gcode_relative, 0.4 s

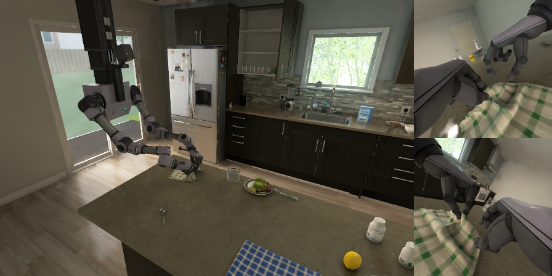R 688 -61 55, 28 37 -89, 79 43 43, 33, tips 15 23 124, 23 71 125, 5 71 126, -11 40 66, -27 38 60. L 687 9 50, 20 -42 -89, -80 44 -39, 0, tips 14 -39 124, 21 -50 125, 5 -45 125, -12 -43 56, -28 -40 51. Base. Camera 1280 -1278 852, -34 86 -37, 93 36 0

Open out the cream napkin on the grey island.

T1 G91 G1 X-1.6 Y0.1 Z1.2 A0.0 B0.0 C0.0 S32.2
